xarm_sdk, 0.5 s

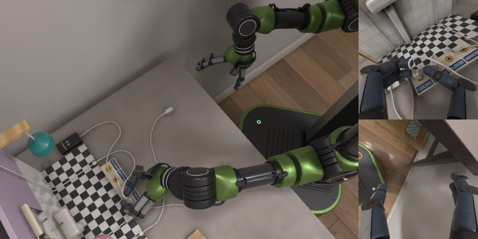R 374 -60 737, 43 18 -88, 90 -14 41, 126, tips 0 -75 146, 12 74 147, -12 74 147. L 559 405 826, 73 47 -50, 29 -87 -40, 18, tips 0 18 129, 12 -17 131, -12 -17 131. Camera 379 499 1684, 9 -37 -92, -98 -20 -2
right.set_servo_cartesian([374.5, -60.3, 737.0, 154.9, -12.6, 86.9])
right.set_gripper_position(850)
right.move_thumb(0.0, -74.8, 145.6)
right.move_index(11.5, 73.6, 146.7)
right.move_middle(-11.5, 73.6, 146.7)
left.set_servo_cartesian([559.4, 404.8, 825.7, -141.6, -50.5, -12.9])
left.set_gripper_position(120)
left.move_thumb(0.0, 17.6, 129.2)
left.move_index(11.5, -17.3, 130.6)
left.move_middle(-11.5, -17.3, 130.7)

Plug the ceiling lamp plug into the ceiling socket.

right.set_servo_cartesian([374.6, -60.4, 736.9, 154.9, -12.7, 86.9])
left.set_servo_cartesian([558.2, 402.4, 826.0, -141.5, -50.5, -12.9])
left.set_gripper_position(132)
left.move_thumb(0.0, 19.6, 130.2)
left.move_index(11.5, -17.3, 131.0)
left.move_middle(-11.5, -16.9, 130.6)
